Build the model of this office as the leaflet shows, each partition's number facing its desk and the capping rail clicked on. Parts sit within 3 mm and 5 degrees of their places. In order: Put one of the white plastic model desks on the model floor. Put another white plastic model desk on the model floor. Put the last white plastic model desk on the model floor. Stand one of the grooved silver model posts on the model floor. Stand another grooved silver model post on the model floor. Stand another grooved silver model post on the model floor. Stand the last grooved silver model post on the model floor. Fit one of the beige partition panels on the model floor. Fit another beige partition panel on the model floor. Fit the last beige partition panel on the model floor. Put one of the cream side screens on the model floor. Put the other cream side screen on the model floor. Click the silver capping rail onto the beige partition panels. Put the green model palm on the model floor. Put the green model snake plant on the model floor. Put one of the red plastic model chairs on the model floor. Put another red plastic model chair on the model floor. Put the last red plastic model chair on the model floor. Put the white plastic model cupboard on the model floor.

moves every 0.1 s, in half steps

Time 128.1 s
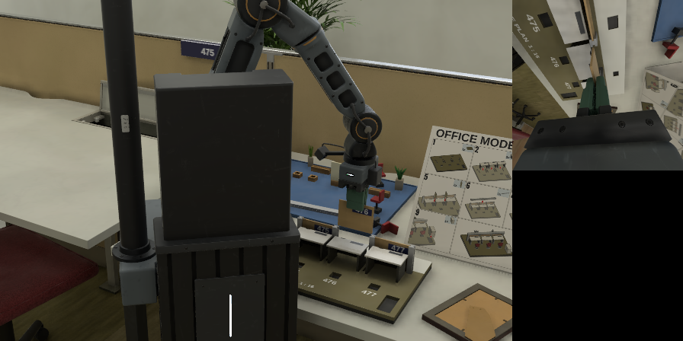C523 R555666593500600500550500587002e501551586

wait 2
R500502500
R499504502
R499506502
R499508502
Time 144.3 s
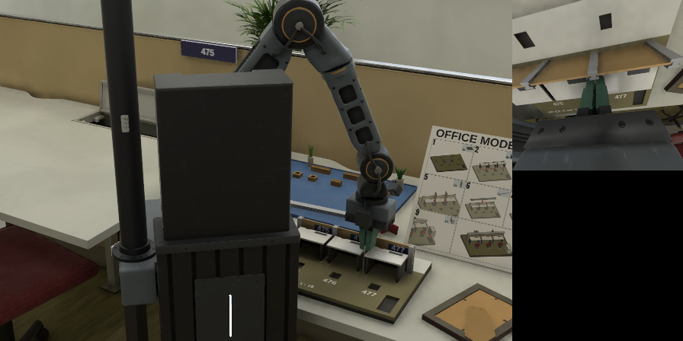C523 R561684581499600499587501450002e519560582

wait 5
R500500500500500500514
R500500500500500500513
hold
hold
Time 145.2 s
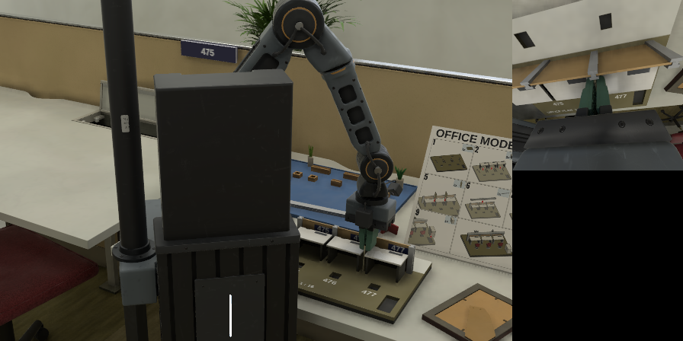C523 R561684581499600499587501450008e519560582

hold
hold
hold
R502488501
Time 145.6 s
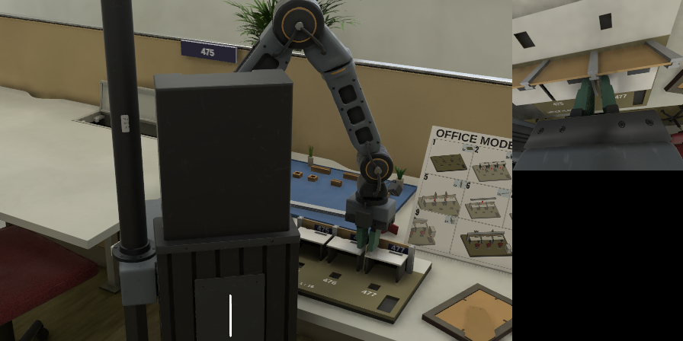C523 R561684581499600499587501450015e519560582

R502472501
R499456510
R494448523500496500500
R489448547500492500500
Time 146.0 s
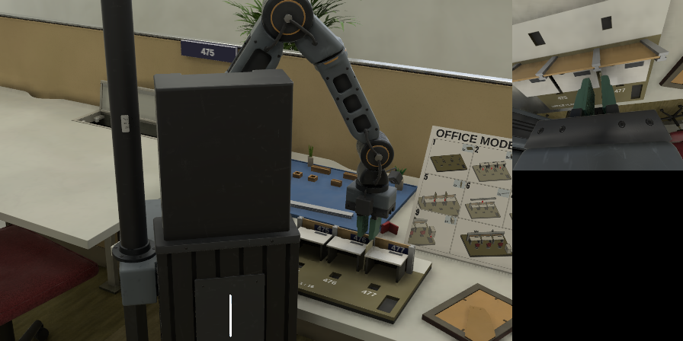C523 R561676584499600499587500451015e512556583

R480454571502490501500
R474464597502486501500
R470472614502482501500
R470482623502478501500
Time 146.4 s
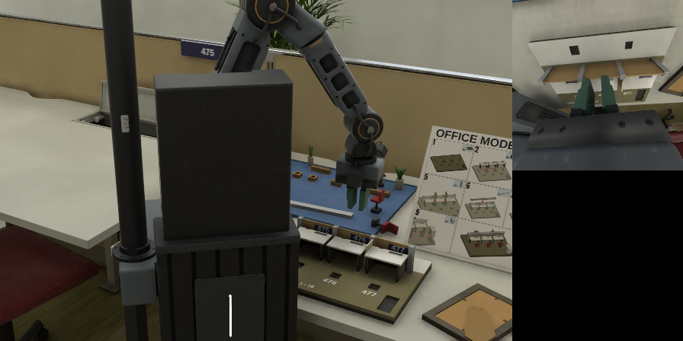C523 R556668602500600500592500460015e503552589

R471490625504474499500
R472492630504468499500
R472494634504464499500
R471496632504460499500
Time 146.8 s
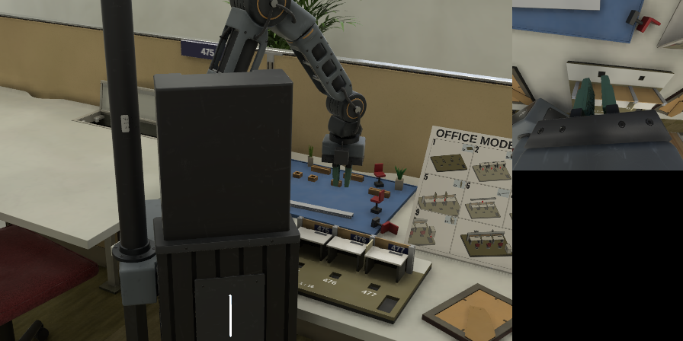C523 R550666629500600501598500481015e501553598

R468500626506456500500
R467500624506452500500
R468500628506448502500
R467500630506446502500
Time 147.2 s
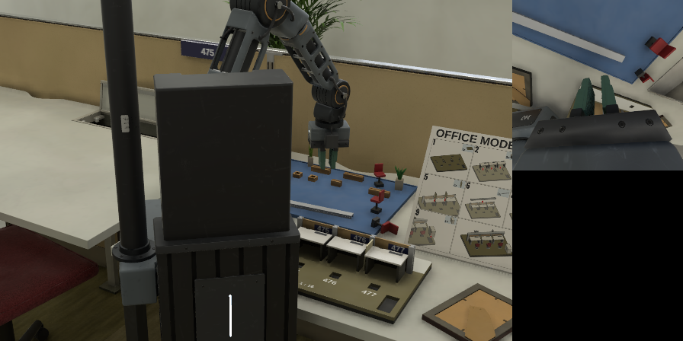C523 R543665655499600504599500514015e501556609

R465500630508444503500
R464500627508446503500
R467504624506448502500
R465502623505452504500
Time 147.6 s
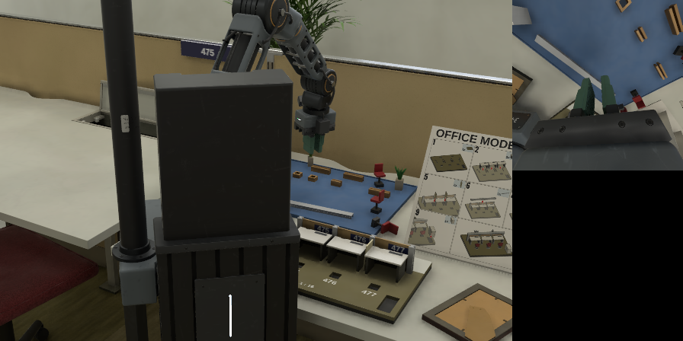C523 R535665681496600507586500551015e501563622

R463500623505456504500
R463500629506460502500
R466506632504464501500
R468512633503470503500
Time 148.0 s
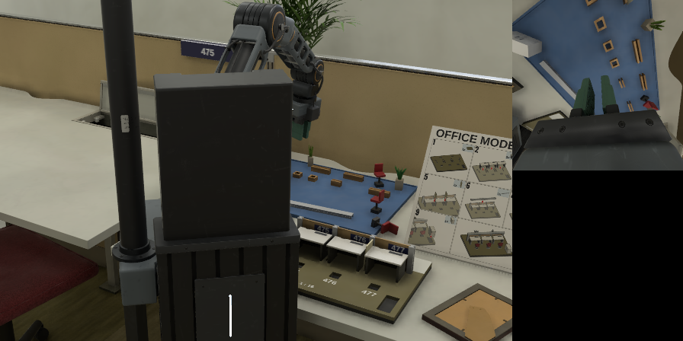C523 R528665708492599507568500573015e501575637

R468518628503474503500
R470524614503478503500
R475532595502480501500
R482542572502484501500
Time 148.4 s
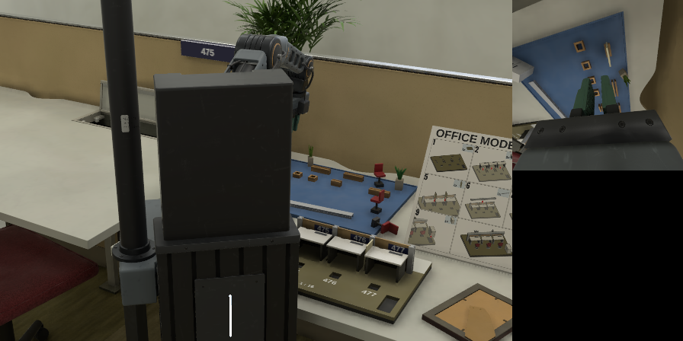C523 R521669731489599506555501584015e500597651

R491550552502490501500
R497546533502494501500
R499536516
R498520506
